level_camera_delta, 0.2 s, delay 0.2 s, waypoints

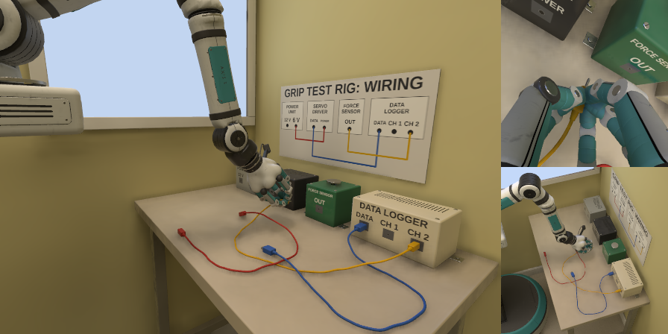R 98 242 755, 59 72 36, 30 22 -93, 4, tips 0 -8 143, 8 -2 143, 4 7 143, -5 13 144, -11 -9 144. Camera 315, 0 20 98, 100 -1 0

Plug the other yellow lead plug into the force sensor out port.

R524506466506497496509t500516488i474508478m484478478r514474478l527515477
